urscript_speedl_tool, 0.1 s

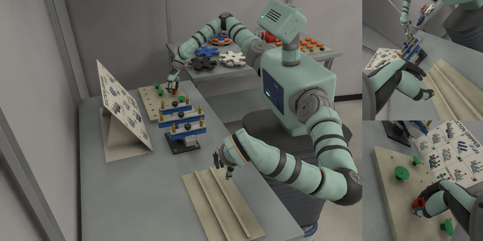R -62 725 1281, 0 100 0, -67 0 -74, 22, tips 13 20 105, 18 56 105, 3 54 105. L 110 611 586, 0 100 0, 31 0 -95, 36, tips 13 -15 104, 18 -64 105, 3 -63 105. Base. Camera 750, -2 58 81, 100 3 0

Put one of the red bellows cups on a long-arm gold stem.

speedl(in_tool([-0.002, -0.003, -0.038, 0.00, 0.00, 0.00]), a=5) # right
rq_move(231) # right
set_thumb([0.000, 0.000, 0.000]) # right
set_index([0.000, 0.000, 0.000]) # right
set_middle([0.000, 0.000, 0.000]) # right
speedl(in_tool([0.000, 0.000, 0.000, 0.00, 0.00, 0.00]), a=5) # left
rq_move(141) # left
set_thumb([0.000, 0.000, 0.000]) # left
set_index([0.000, 0.000, 0.000]) # left
set_middle([0.000, 0.000, 0.000]) # left
set_base([0.000, 0.000, 0.00])
